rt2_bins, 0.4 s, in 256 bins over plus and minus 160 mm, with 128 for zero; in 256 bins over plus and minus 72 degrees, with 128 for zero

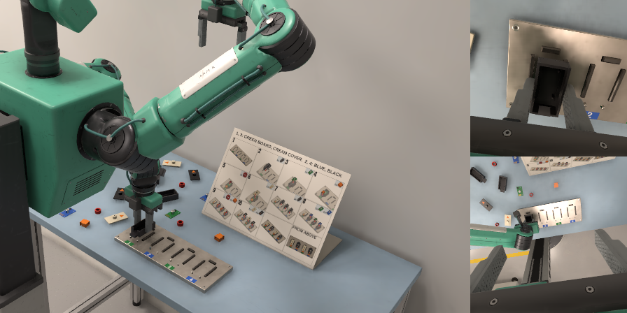R 466 -189 611, 0 0 -100, 0 -100 0, 110. L 320 -56 54, 0 1 -100, -1 -100 -1, 35. Base. Camera -720 -1058 1126, 72 48 -49, 59 -80 8

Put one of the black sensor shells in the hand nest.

0 128 128 128 128 128 128 0 128 130 127 128 128 128 255 128 128 128
